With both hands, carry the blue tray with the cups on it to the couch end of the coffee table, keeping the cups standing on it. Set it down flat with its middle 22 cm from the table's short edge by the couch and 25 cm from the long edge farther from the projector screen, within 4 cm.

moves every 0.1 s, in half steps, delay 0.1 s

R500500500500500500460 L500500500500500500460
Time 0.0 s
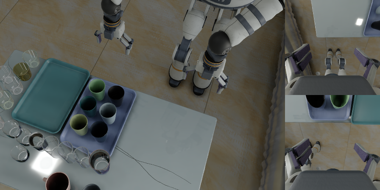C562 R482730431500600500406500534120e505614456 L566712378500600500406500534120e615619407

R500500500500500500460 L485494505501500503460
R500500500500500500460 L462484513503500508460
L437474518505500515500
R500500500500500500460 L419466519505500519500
R500500500500500500460 L407462523506500522460
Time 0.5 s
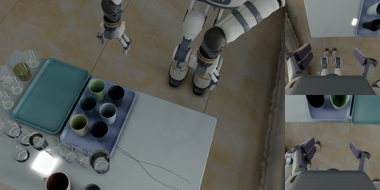C562 R482730431500600500406500534079e505614456 L554707381491600503406491534095e613620408

R500500500500500500460 L403462526508500523460
R500500500500500500460 L403464526508500523460
R500500500500500500460 L403466526508500523460
R500500500500500500483 L405466527508498523460
L407464527508498523463e469530503
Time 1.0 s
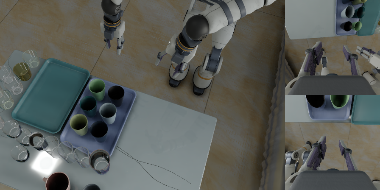C562 R483730431500600500406500534039e505614456 L528697389473596510410471532039e604626410

L419468524507500520500e475534498
L436476515504500517500e478530500
L460484510502500512500
L481494503
L496498500
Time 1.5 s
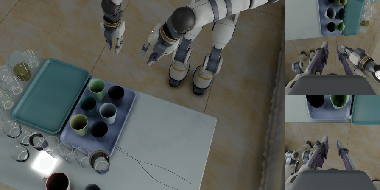C562 R483730431500600500406500534025e505614456 L514692393462592514414460531026e598632411

hold
hold
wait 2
R505502493499498497500
R516502476499490491500
R529498454500482485500e474516505
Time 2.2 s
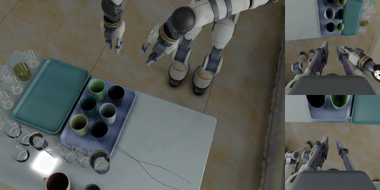C562 R483730430501600500406501533025e504614455 L514692393462591514414459531026e598632411

R538492433498474478500e459524511
R536480422494470476500e449534514
R525464415494468476500e442540520
R502444415492472482500e438546525
R469426423490480487500e437550533
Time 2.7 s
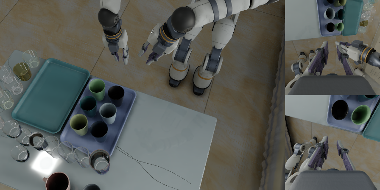C562 R491724411520598500402520508025e492623459 L514691393462591513414459531026e598632411

R434414443490490494500e439554540
R402412471490504498500e443552544
R378414503493518501500e446552547
R370424534499526502500e455550547
R375438560503532499500e464542542
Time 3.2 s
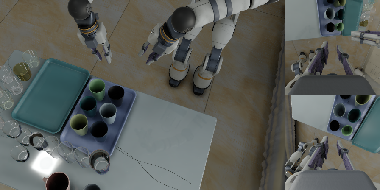C562 R469702403523597493403524507025e478637470 L514691393462591513414459531026e598632411

R394454572506534496500e474534537
R420470569506530496500e480526533
R445482556505522498500e485518522
R473492530504510500500
R491498512
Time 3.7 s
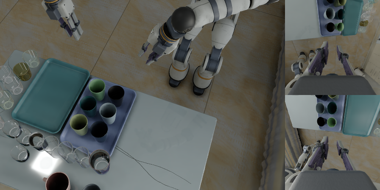C562 R446692419525596491409526532025e473643478 L514692393462591514414459531026e598632411

R499500502502500501500
R500500500
hold
R501502498 L500502500
R500508500 L500508500
R500518500e501508498 L501516498e498512499
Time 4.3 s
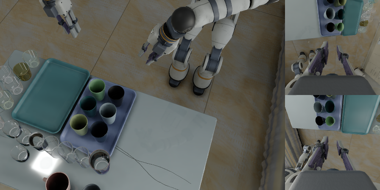C562 R446693419524597492409526532025e473643478 L514692393462591514414459531026e598632411

R500526500e501514496 L501526498502500501500e497520501
R500530500e501522498 L500534500e497526501
R500534500500500500500e498528499 L500536500e498528499
R500544500e498534499 L500544500e499534497
R500554500e498540499 L498552499e497538497
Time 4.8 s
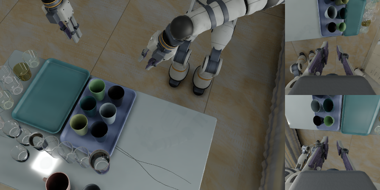C562 R446702419524597492409526532025e473649478 L514702392461591514414459531026e598639410

R500560500e497542501 L500558500e497542497
R500554500e497540501 L500554500e498538495
R500548500e497540501 L500550500e498538495
R500544500e496540499 L500546500e498538495
R500548500501500498500e496542499 L500546500e498538495
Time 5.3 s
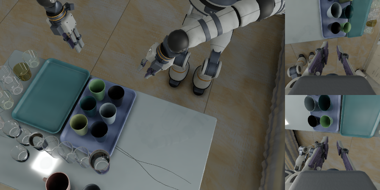C562 R446716419524597492409526532025e472660478 L514716392461591514414459531026e598650409

R500550500e494548500 L501548498e498538495
R501550498e490556504 L500548500501500498500e498540495
R501544498e489558506 L500544500e498536495
R500542500e489556506 L500542500e498534495
R500540500e490554504 L498540499e500532494
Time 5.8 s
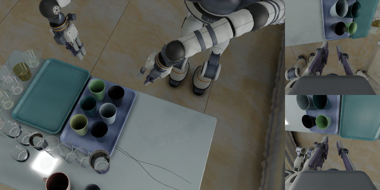C562 R446729419525597492409526532025e470674479 L514728392462591514414459531026e597660408

R500536500e491552505 L500536500e501532492
R500536500e492552503 L501536498e504534489
R500542500e490560503 L502542501e507542481
R499546497e490566503 L500546500e510548476
R500546500e490568503 L500546500e509554471
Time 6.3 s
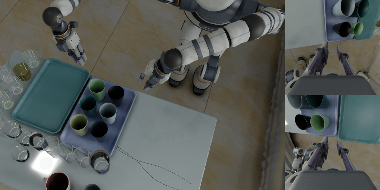C562 R446740419525597492409526532026e467690480 L514739392462591514414460530026e598670404

R500544500e490564503 L498544499e510554470
R500540500e491558501 L500540500e509552471
R500542500e491560501 L500542500e510554470
R500538500e493556501 L500538500e509550473
R500538500e493552501 L500536500e507548477
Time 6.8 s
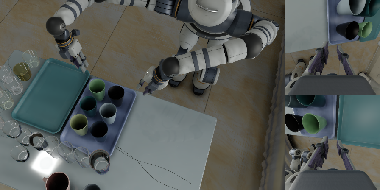C562 R446751419525597492409526533025e465706481 L514750392462591514414459531026e601684396

R500538500500500500500e494552500 L500538500e507548477
R500536500e495550502 L500536500e506546479
R500534500e495546502 L500534500e506544481
R502534501e495544502 L499534502499500502500e505540483
R499536502500500500500e497544503 L500534500e504538484
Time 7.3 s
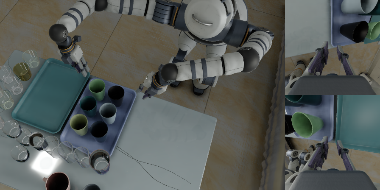C562 R446760419525597492409526533025e463719482 L514760392462591514414459531026e602696391

R500532500e497542503 L500532500e503536486
R500528500e497536503 L502528501e502532490
R501524503e497530501 L501524503e500526494
R500516500 L499516502e499516497
R500508500
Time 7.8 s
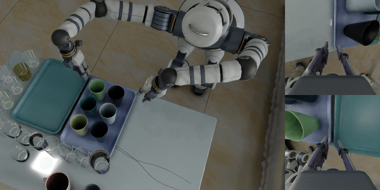C562 R446767419524597492409526533025e463727482 L514766392461591514414459531026e603703389

L500504500
hold
L500502500
hold
R499500497 L499500497
R496504477 L483506483e483526493
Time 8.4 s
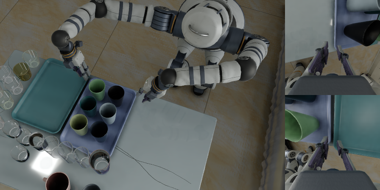C562 R446767419524597492409526533025e463727482 L514767392461591514414459531026e603703389

R492508451e500500452 L464514466e467554491
R489516426e505502424 L451522450e449570499
R487520415 L445526443e438572516
R486516417 L454536454e440566521
R490512429 L465544469497500501493
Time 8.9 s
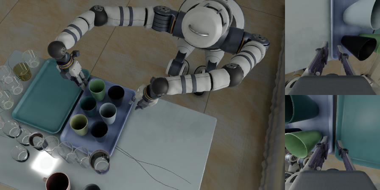C562 R443770403526596493409527533025e465726461 L504771382462591515414459531026e590720390

R493510448497502503500 L480542481
R495508464 L488534491
R497502480 L495518496
hold
hold
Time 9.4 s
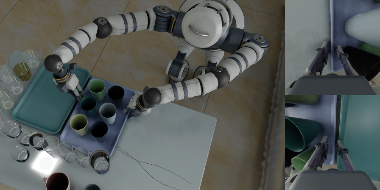C562 R442772393525596491409526533025e468726451 L500780379462591514414459531019e586725392

R498500499 L500500500500500500481
hold
hold
hold
hold
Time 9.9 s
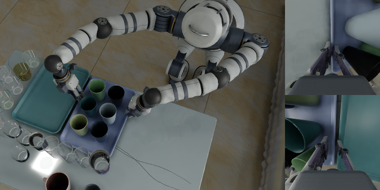C562 R442772393524597491409526533025e468726451 L500780378461591514414459531007e586725392

R508502497 L509500499
R517504494 L520500497
R525506493 L527500496
R523510492 L527500498
R517516494 L520500499
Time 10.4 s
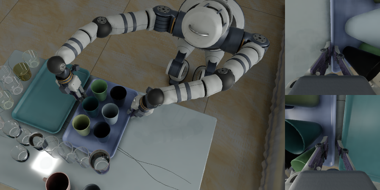C562 R446773391524597491409526533025e467726454 L504780378461591514415458531007e592722387

R510522497 L513500501
R504522500
R503522499500500500493
R503518499
R502512501
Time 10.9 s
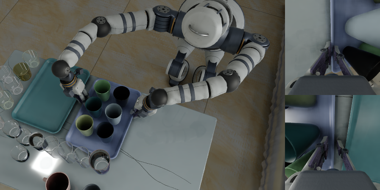C562 R448779391524597491409526533025e467728455 L506780378461591514415458531007e594721386

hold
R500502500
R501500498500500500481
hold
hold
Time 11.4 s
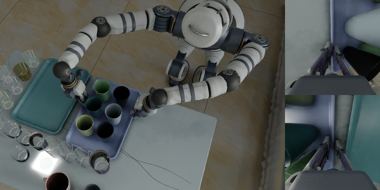C562 R448780391524597491409526533009e467729455 L506780378460591514415458531007e594721386

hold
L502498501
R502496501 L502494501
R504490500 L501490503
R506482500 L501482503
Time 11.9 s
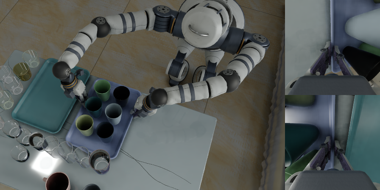C562 R448779391525596491409527533009e467728455 L506779378461591514414458531007e594721386

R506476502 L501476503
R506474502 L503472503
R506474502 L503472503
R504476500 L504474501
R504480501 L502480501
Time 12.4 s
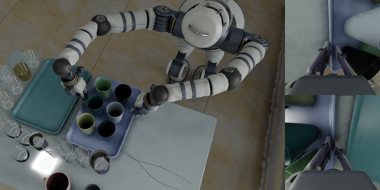C562 R450774391524597491409526533011e467726456 L507773379462591514414459531017e594717387

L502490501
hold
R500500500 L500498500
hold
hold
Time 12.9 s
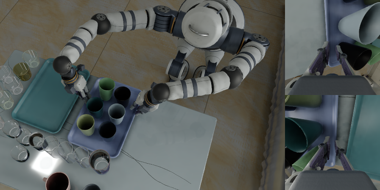C562 R450772391524597491409526533013e467725456 L507771379462591514414459531004e595716387

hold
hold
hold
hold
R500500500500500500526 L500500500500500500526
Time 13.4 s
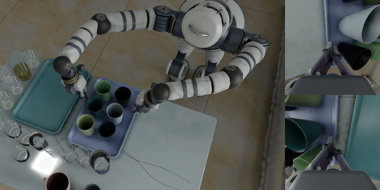C562 R450772391524597491409526533000e467725456 L507771379462591514414459531000e595716387

hold
hold
hold
hold
hold
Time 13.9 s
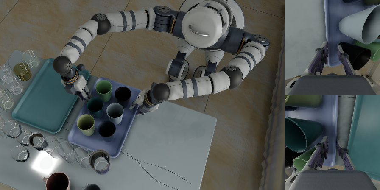C562 R450772391524597491409526533026e467725456 L507771379462591514414459531026e595716387

R499504502 L502504501
R498520506 L506520502
R497536507500500500492 L507536503500500500492
R498540506e492524510 L504540501
R501532503 L502532501
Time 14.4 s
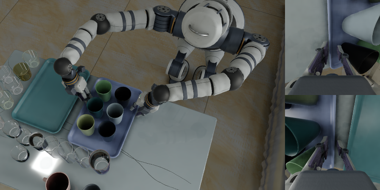C562 R450778393524597491409526533025e466728458 L508777379462591514414459531026e596718386

R502516501 L500516500
R500506500
hold
R500500500500500500482 L500500500500500500482
hold
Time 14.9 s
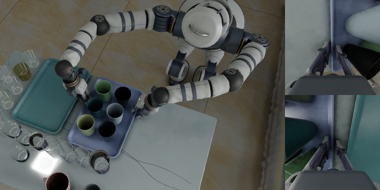C562 R450780392524597491409526533010e465729458 L508779380461591514414459531008e596719386

hold
hold
hold
R500494500 L502496501
R504488501 L501490503
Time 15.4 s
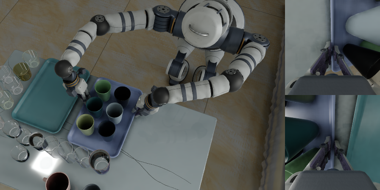C562 R450780393525596491409527533009e465729459 L508779380461591514414458531007e596719385

R506480500 L503482503
R506474500 L503474503e504492501
R506472500 L503472503
R506472502 L503474503
R506476500 L503478503
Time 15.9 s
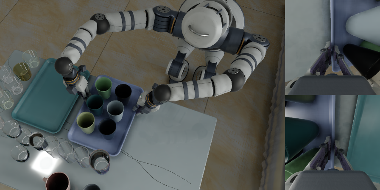C562 R451774393525597491409526533009e465727459 L509774380461591514414459531007e597717385

R504482500 L503482503
R503490499 L501488503
hold
hold
R505498498 L502498501
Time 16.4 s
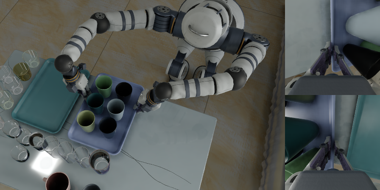C562 R452772393525596491409526533009e466726459 L509771380461591514414459531007e598715385

R520496493 L517498494
R539496483 L538498485
R564496474 L565498477
R586498468 L587498472e583484464
R598498466 L598498470e595496463
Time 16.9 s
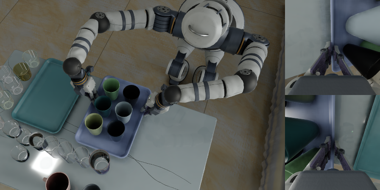C562 R464772388524597491409526533009e466725459 L522771376460591514415458531007e611712379

R605498464500500500500 L604500466e598506466
R607498463 L607500465e600516471
R605496464 L603500464e598516481
R604496462 L601498463e591516489
R601496459 L598496460e587522494
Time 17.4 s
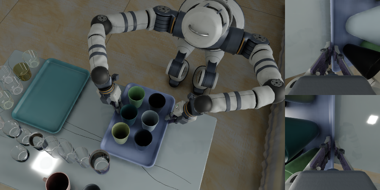C562 R492772379524597491409526533009e469723450 L550772366460591514415458531007e638716372

R584496452 L583496456e566526496
R567496447 L564496448499500497500
R542498439 L538498442
R519500437 L516498439
R496504434 L493500437
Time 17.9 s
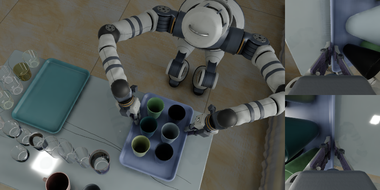C562 R507771364525596492409526533009e479721435 L564771352461591515414459530007e648721371

R484506433e545514447 L479502435
R481516445 L477514445
R486528464 L483526463
R493530480 L489528480
R497526490 L492524493
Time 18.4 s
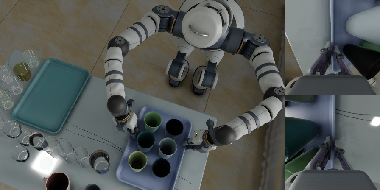C562 R503776352526596492410527533009e488726425 L561776339462591515414459531007e638724370

R499520497 L494518500
R498516499 L495514502
hold
hold
R499502502
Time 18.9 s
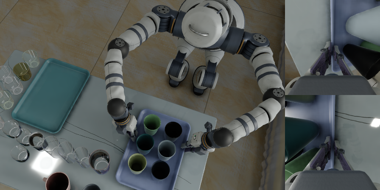C562 R503780352526596490409527533009e487727425 L561779339461591513414459531007e639725370

hold
R499500502503500503517 L495500502500500500519
hold
hold
hold
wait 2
